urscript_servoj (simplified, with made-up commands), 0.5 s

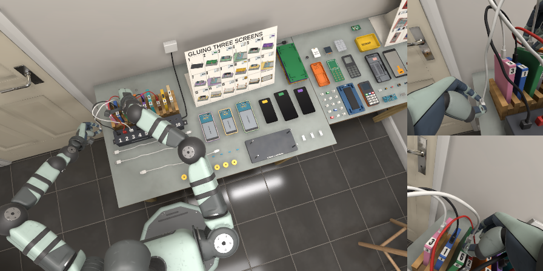R joints 106 2 72 52 50 1 -20, 689 27 186, 7 37 -93, 99 -13 2, 12, tips 13 22 105, 12 56 105, 6 36 63, -8 34 55. L joints 115 36 35 93 6 9 -5, 635 163 103, 16 -60 -79, -97 -25 0, 5, tips 12 -27 104, 14 -51 106, 5 -38 52, -8 -36 47. Torso joints 695. Base. Camera 182 -162 1253, 25 -9 -96, -28 -96 2
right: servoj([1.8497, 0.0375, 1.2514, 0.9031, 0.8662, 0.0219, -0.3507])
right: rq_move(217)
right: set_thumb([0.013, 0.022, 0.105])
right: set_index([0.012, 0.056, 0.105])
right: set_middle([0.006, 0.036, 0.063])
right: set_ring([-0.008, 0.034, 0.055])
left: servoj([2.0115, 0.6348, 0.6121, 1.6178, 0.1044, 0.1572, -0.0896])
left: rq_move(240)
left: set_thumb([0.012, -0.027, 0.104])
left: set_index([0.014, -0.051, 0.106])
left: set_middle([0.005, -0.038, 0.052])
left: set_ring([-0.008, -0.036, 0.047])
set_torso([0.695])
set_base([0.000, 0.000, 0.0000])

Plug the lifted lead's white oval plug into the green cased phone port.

right: servoj([1.8860, 0.0646, 1.2603, 0.9322, 0.8899, 0.0061, -0.3472])
right: set_thumb([0.012, 0.022, 0.105])
right: set_middle([0.005, 0.037, 0.063])
left: servoj([2.0737, 0.6439, 0.6186, 1.7348, 0.1863, 0.2676, -0.0090])
left: rq_move(255)
left: set_thumb([0.013, -0.037, 0.101])
left: set_index([0.015, -0.040, 0.102])
set_base([0.000, 0.000, 0.0003])
